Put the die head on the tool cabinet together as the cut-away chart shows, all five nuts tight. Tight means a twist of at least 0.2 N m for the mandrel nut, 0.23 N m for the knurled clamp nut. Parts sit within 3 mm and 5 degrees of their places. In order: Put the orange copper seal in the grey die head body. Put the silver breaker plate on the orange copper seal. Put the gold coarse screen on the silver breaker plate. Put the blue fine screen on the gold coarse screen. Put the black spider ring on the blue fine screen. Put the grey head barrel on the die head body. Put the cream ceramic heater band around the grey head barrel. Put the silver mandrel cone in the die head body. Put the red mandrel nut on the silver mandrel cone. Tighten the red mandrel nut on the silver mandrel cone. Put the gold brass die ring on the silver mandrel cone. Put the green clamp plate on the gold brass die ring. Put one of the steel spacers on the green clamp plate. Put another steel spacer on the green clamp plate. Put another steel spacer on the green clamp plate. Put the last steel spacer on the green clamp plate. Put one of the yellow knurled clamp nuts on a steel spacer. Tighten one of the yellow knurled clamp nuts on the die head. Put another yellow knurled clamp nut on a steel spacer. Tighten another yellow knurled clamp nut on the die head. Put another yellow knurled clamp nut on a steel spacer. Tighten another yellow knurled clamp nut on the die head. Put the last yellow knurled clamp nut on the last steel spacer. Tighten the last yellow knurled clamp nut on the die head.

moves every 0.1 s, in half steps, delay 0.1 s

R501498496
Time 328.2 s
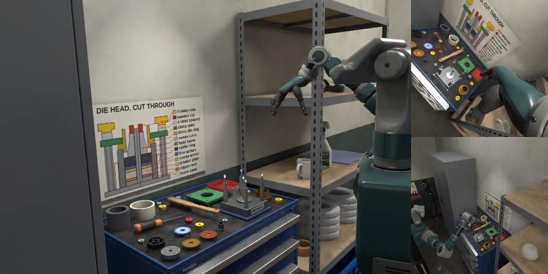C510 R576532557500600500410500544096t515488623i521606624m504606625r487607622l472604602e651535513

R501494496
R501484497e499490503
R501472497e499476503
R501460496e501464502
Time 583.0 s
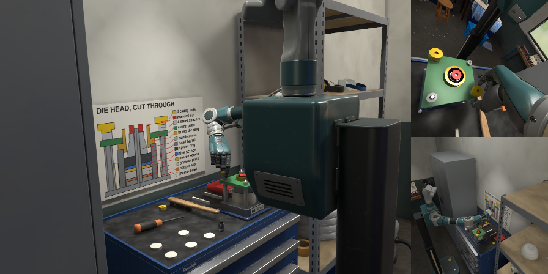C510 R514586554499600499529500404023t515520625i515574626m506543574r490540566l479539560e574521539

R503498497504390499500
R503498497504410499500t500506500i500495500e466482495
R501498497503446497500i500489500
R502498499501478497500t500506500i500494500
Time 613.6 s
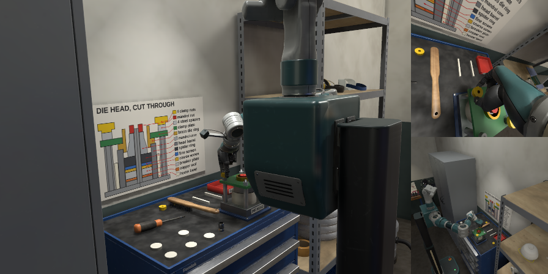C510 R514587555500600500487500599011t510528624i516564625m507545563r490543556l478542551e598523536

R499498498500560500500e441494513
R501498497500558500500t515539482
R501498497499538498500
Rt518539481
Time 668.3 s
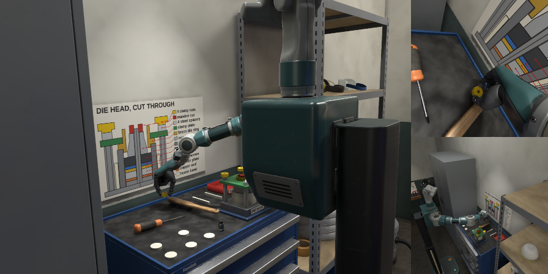C510 R457604562500600500402500521011t515529624i515566625m507544567r490540559l479540554e555532537

R609444460500452500500
R612450461497450499500
R609452460497450499500m500501498r499501499l500501499
R605452455497450499500e591496492
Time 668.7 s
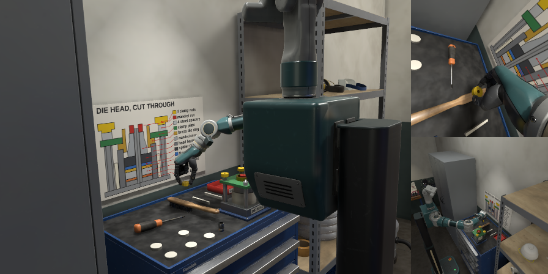C510 R480593555500600501401500488011t515529624i515566625m507544564r490541557l478541552e578529539

R604450453499450498500e584492486
R605448455499450498500r500502499l500500499e579494482
R608448458497450499500e575492477
R611448459497450499500
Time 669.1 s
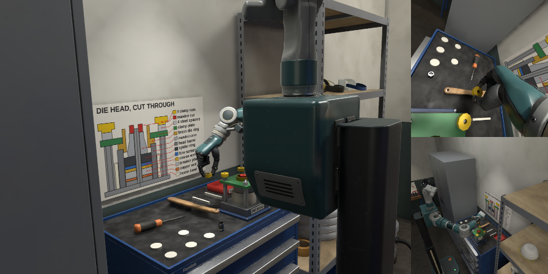C510 R504581546499600501413500450011t515529624i515566625m507545563r490543556l478542551e601527535

R612450461499450498500
R610458462499450498500
R596488465497456499500
R576522470497464499500
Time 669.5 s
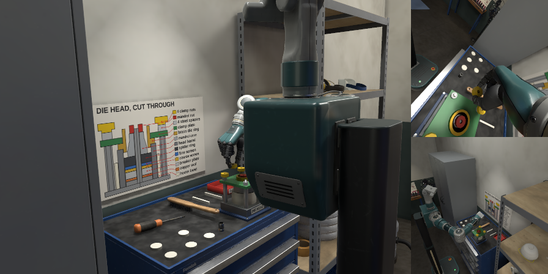C510 R524574539499600501432500427011t515529624i515566625m507545563r490543556l478542551e612527530

R544542482499478498500
R516544492
R501530496499498498500
R499514496
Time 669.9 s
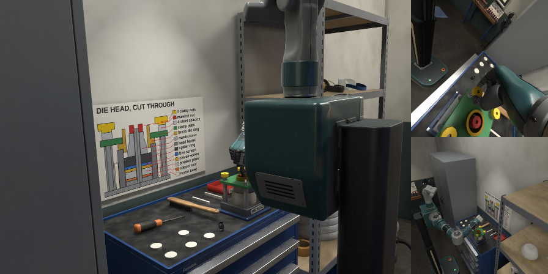C510 R532582536500600500442500418011t515529624i515566625m507545563r490543556l478542551e618529527

hold
R501500496
hold
hold
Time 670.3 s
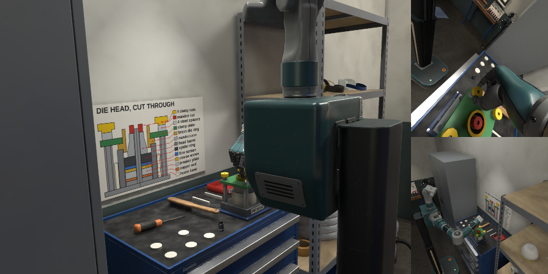C510 R532583536500600500442500418011t515529624i515566625m507545563r490543556l478542551e618529528

R501500497498500501500
R504502499496500501500
R504506499
R501508497498500501500
R499510498
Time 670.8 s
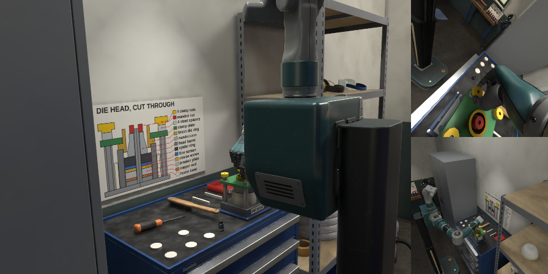C510 R533584537499600498442498418011t515529624i515566625m507545563r490543556l478542551e618529527

R499508498
hold
hold
R501502496500546500500i504479493
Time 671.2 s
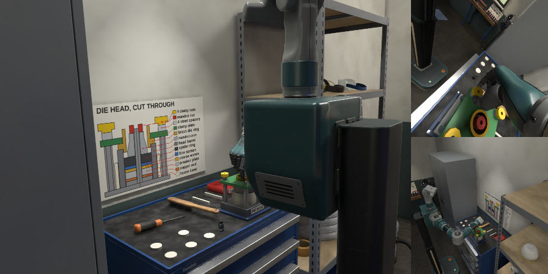C510 R533585537499600498442498418011t515529624i515566625m507545563r490543556l478542551e618529528

R501502496500590500500
R503500497503606501500t501521493
R501500497503604501500
R499500498501596502500
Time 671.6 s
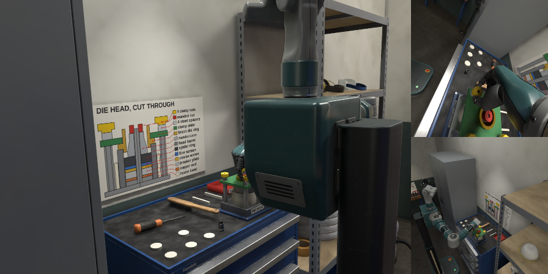C510 R533585537499600499407499463011t513530624i517566625m507545563r490543556l478542551e631529518

R499500498501588502500t505520493i502478492
R501502497500582500500
R501502497500580500500
R501502497500580500500
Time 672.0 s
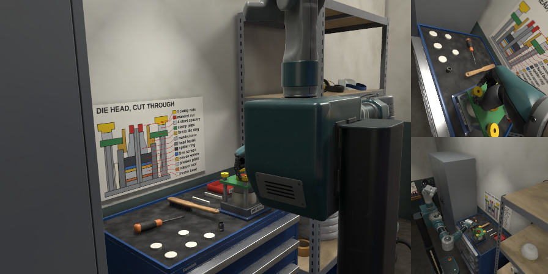C510 R532585536498600500402498518011t515530624i516566625m507545563r490543556l478542551e636529513

R501502497500582500500
R501502497500588500500
R501500497502592499500
R501500497501600497500
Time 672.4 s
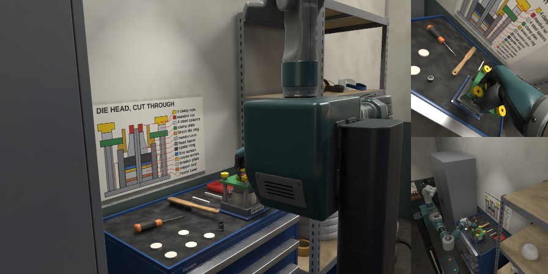C510 R532585536498600501435498576011t516530624i515566625m507545563r490543556l478542551e631529518

R501502497499608498500e400502575
R501502497499612498500
R501502497501612497500e377498564
R501502497499608498500
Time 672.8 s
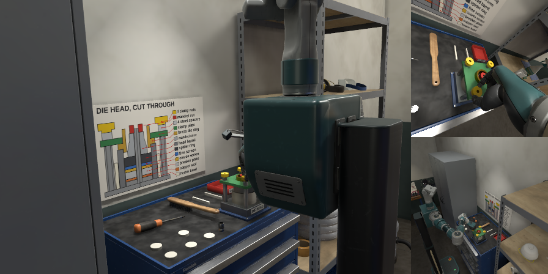C510 R532585537499600502496498600011t517529624i515565625m507545563r490543556l478542551e615530529

R501502496499604498500
R502502495499606498500t501522493i503480493
R503502497499608496500t501521494i503481494e416426516
R503500497499586496500t500510498i501491498e447444507
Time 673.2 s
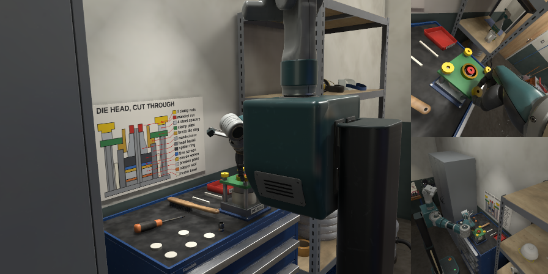C510 R532585537500600502573498568012t516528624i515565625m507545563r490543556l478542551e589522538

R502502495497546499500t501500500i500501500
R502502495498490501500t501499500i500501500e499466496
R502502495496434501500t501499500i500502500e524462491
R500500494496400501500t500499500i500502500
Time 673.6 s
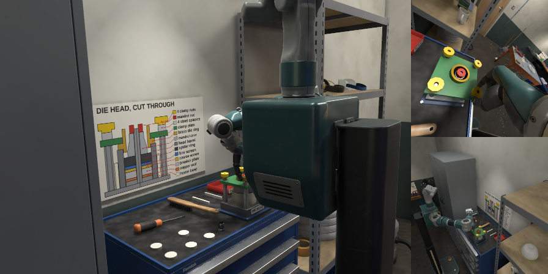C510 R532586537501600502584498554015t516525624i515566625m507545563r490543556l478542551e588515537

R500502494498390501500t499498499i500503500
R499502496498388501500t499495499i500506500m500499505r500499502l500499501
R497500497498388501500t499496500m500500506r500498506l501498505
R496500495498388501500i500503500m500500506r500498504l501499504
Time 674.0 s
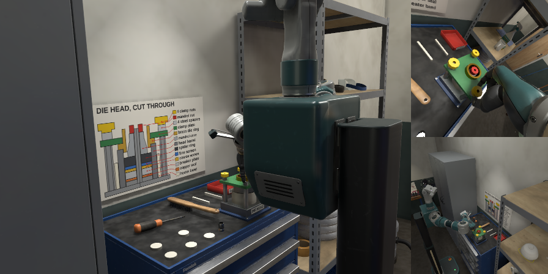C510 R532586537500600500531500595019t516523624i515570625m507544564r490543556l478541551e601517534

R496498495499388503500m500500506r500497504l500499503
R499498496501392502500m500499505r500498504l501498503
R501498496501400504500
R499498498501406504500l501499502
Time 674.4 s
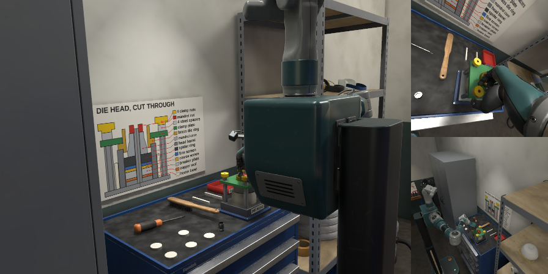C510 R532586536501600500447501585023t516520624i515573625m507543573r490539563l479538557e629528519

R499498498501412502500r500501502l500500501
R497496499501416502500
R498496501499418503500m500500501l500501501
R498496501499418504500
